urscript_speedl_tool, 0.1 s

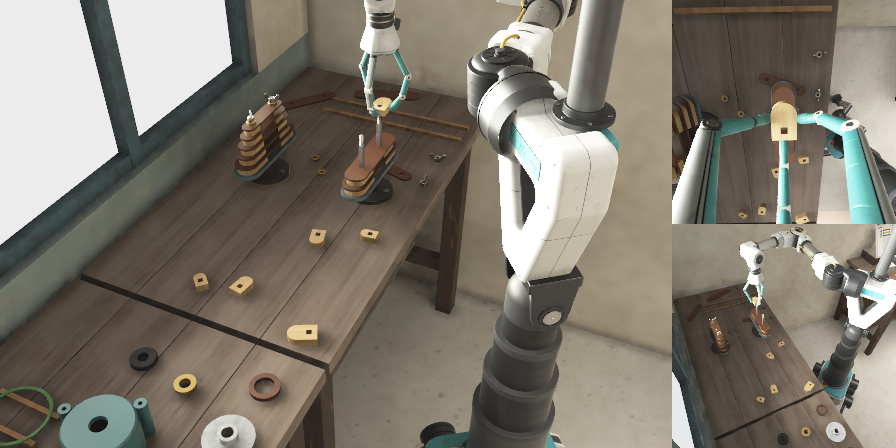R 79 846 1471, 1 100 0, 54 0 -84, 39, tips 0 -27 199, 23 13 199, -21 12 199. Base. Camera 1051, -2 63 78, 100 3 0

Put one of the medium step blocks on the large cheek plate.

speedl(in_tool([-0.004, 0.002, 0.016, 0.00, 0.00, 0.00]), a=5)
rq_move(220)
set_thumb([0.000, 0.000, 0.000])
set_index([0.000, 0.000, 0.000])
set_middle([0.000, 0.000, 0.000])
set_base([0.000, 0.000, 0.00])
